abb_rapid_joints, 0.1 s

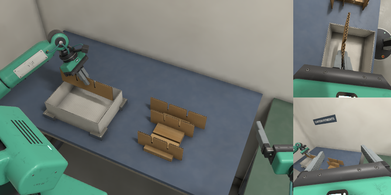R joints 23 58 45 122 -87 82 2, 449 -474 1360, 89 44 -14, 44 -90 -3, 110. L joints 61 43 -47 84 -90 93 -57, 664 251 1005, 0 -48 -88, -100 2 -1, 5. Torso joints 657. Base. Camera -119 -377 2013, 60 27 -75, 41 -91 0
T_ROB_R: MoveAbsJ [22.5,57.5,45.1,122.3,-86.8,81.7,2.1], vmax, fine, tool0;
T_ROB_R: g_MoveTo 110.0;
T_ROB_L: MoveAbsJ [61.1,42.6,-47.3,84.0,-89.7,92.8,-57.4], vmax, fine, tool0;
T_ROB_L: g_MoveTo 5.0;
Set_torso [656.7];
Set_base [0.0,0.0,0.0];

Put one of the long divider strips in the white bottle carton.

T_ROB_L: MoveAbsJ [60.6,42.4,-47.5,84.0,-89.9,92.1,-57.6], vmax, fine, tool0;
T_ROB_L: g_MoveTo 0.0;
Set_base [-0.1,0.0,0.0];
